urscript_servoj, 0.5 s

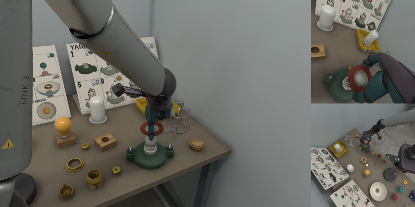R joints 11 20 1 113 53 26 -80, 527 -6 127, 0 0 -100, 91 42 0, 68, tips 15 6 125, 24 90 126, 7 90 126, -10 42 57, -22 42 52. Torso joints 586. Camera 6 -278 558, 77 39 -50, 48 -87 6
servoj([0.1916, 0.3431, 0.0105, 1.9687, 0.9276, 0.4491, -1.3945])
rq_move(74)
set_thumb([0.015, 0.006, 0.125])
set_index([0.024, 0.090, 0.126])
set_middle([0.007, 0.090, 0.126])
set_ring([-0.010, 0.042, 0.057])
set_little([-0.022, 0.042, 0.052])
set_torso([0.586])

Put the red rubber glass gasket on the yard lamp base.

servoj([0.2432, 0.4101, 0.0723, 1.9912, 1.0570, 0.3820, -1.5521])
rq_move(112)
set_thumb([0.015, 0.014, 0.125])
set_index([0.024, 0.086, 0.126])
set_middle([0.007, 0.087, 0.125])
set_ring([-0.010, 0.041, 0.058])
set_little([-0.021, 0.042, 0.052])
